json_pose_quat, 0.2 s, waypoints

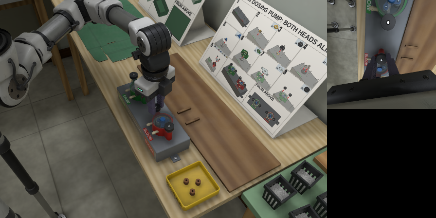R 593 -120 106, 0 0 -100, 93 38 0, 25. Base. Camera 350 -630 706, 32 60 -73, 89 -46 0
{"arm": {"position": [0.593, -0.120, 0.106], "rotation": [0.002, 0.559, 0.829, 0.000], "gripper": 0.025}, "base": [0.000, 0.000, 0.000]}

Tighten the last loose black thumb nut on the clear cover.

{"arm": {"position": [0.593, -0.120, 0.109], "rotation": [0.002, 0.558, 0.830, 0.000], "gripper": 0.034}}
